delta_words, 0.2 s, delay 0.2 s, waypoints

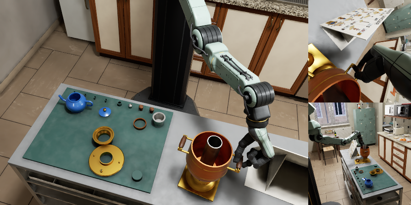R 337 863 460, -47 84 -26, 85 36 -37, 4, tips 19 40 149, 21 73 151, 9 53 80, -13 50 72. Base. Camera 1093, 3 77 64, 100 -4 0

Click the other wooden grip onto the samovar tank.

R down 2 close 4t501506498i501494499m500500499r500500500 B500500500
